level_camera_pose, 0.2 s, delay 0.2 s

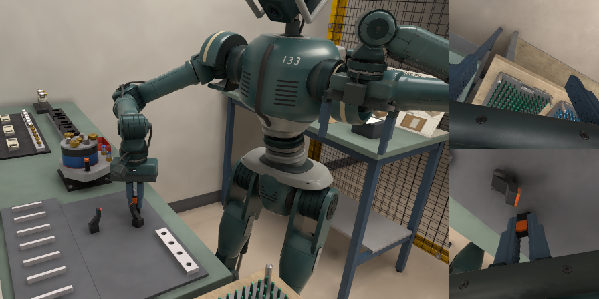R -201 500 823, 0 100 0, -100 0 -6, 11. L 264 234 668, 0 100 0, 77 0 -64, 110. Base. Camera 536, 2 38 93, 100 -6 0
R450625456500600500400500494011 L566559417500600500577500436110 B500500500

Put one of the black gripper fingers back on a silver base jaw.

R445614461500600500400500494000
